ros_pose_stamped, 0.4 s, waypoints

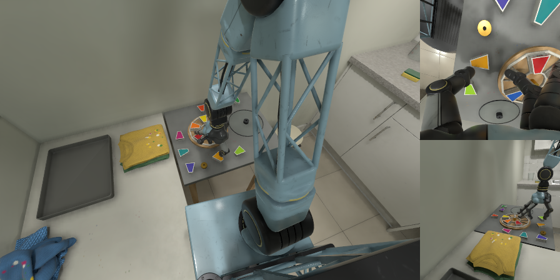R 454 50 83, 1 0 -100, 91 41 1, 65, tips 0 -45 176, 30 125 157, 0 43 178, -30 124 157. Camera 9 187 825, 55 -13 -83, -23 -97 0
pose: {position: {x: 0.4540, y: 0.0501, z: 0.0830}, orientation: {x: 0.544, y: 0.839, z: 0.002, w: 0.005}}
gripper: {position: 0.0651}
thumb: {thumb_x: 0.0000, thumb_y: -0.0452, thumb_z: 0.1760}
index: {index_x: 0.0303, index_y: 0.1249, index_z: 0.1568}
middle: {middle_x: 0.0000, middle_y: 0.0432, middle_z: 0.1784}
ring: {ring_x: -0.0303, ring_y: 0.1242, ring_z: 0.1572}

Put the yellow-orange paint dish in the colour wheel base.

pose: {position: {x: 0.4296, y: 0.0408, z: 0.0579}, orientation: {x: 0.497, y: 0.868, z: 0.004, w: 0.001}}
gripper: {position: 0.0657}
thumb: {thumb_x: 0.0000, thumb_y: -0.0453, thumb_z: 0.1760}
index: {index_x: 0.0303, index_y: 0.1256, index_z: 0.1567}
middle: {middle_x: 0.0000, middle_y: 0.0436, middle_z: 0.1785}
ring: {ring_x: -0.0303, ring_y: 0.1243, ring_z: 0.1571}
